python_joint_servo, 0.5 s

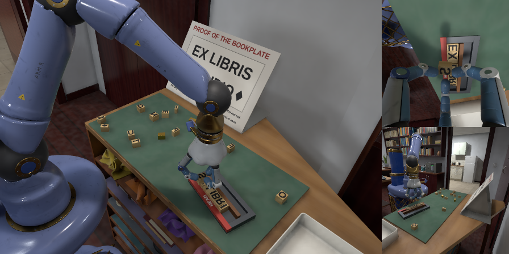R joints -5 25 -44 113 22 52 -9, 409 -212 79, 0 1 -100, 74 -67 -1, 22, tips 0 -23 133, 19 11 133, -11 6 129. Torso joints 453. Base. Camera 55 -555 642, 52 59 -62, 77 -64 4
arm.servo_j([-0.084, 0.434, -0.770, 1.965, 0.386, 0.901, -0.153])
arm.gripper.move(0.022)
arm.move_thumb(0.000, -0.023, 0.133)
arm.move_index(0.019, 0.011, 0.133)
arm.move_middle(-0.011, 0.006, 0.129)
torso.move(0.453)
base.move(0.000, 0.000, 0.000)

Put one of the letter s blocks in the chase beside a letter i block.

arm.servo_j([0.226, 0.603, -0.681, 1.738, 0.448, 0.963, -0.484])
arm.gripper.move(0.007)
arm.move_thumb(0.000, -0.018, 0.130)
arm.move_index(0.015, 0.004, 0.129)
arm.move_middle(-0.012, 0.007, 0.130)
